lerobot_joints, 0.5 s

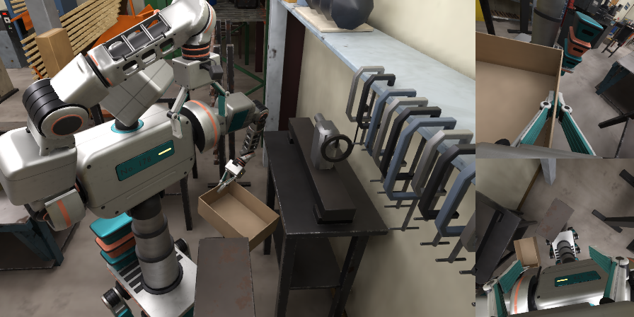R joints 150 -5 -94 59 -89 144 -164, 337 60 1439, 0 0 -100, 0 -100 0, 144. L joints 6 83 -115 78 -11 73 -33, -80 488 713, -8 -84 -54, -99 1 14, 3. Torso joints 330. Camera 887 -395 1821, -56 60 -57, 74 68 -1
{"right_j1.pos": 150.0, "right_j2.pos": -4.9, "right_j3.pos": -94.0, "right_j4.pos": 58.6, "right_j5.pos": -88.8, "right_j6.pos": 144.0, "right_j7.pos": -164.1, "right_grip.pos": 100, "left_j1.pos": 6.3, "left_j2.pos": 82.7, "left_j3.pos": -115.3, "left_j4.pos": 78.3, "left_j5.pos": -11.1, "left_j6.pos": 73.5, "left_j7.pos": -32.6, "left_grip.pos": 2, "t1.pos": 329.8}

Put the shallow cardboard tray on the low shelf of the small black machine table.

{"right_j1.pos": 150.0, "right_j2.pos": -4.8, "right_j3.pos": -94.0, "right_j4.pos": 58.7, "right_j5.pos": -88.8, "right_j6.pos": 144.0, "right_j7.pos": -164.0, "right_grip.pos": 100, "left_j1.pos": 2.1, "left_j2.pos": 75.2, "left_j3.pos": -109.5, "left_j4.pos": 73.6, "left_j5.pos": 15.3, "left_j6.pos": 72.6, "left_j7.pos": -32.7, "left_grip.pos": 0, "t1.pos": 329.9}
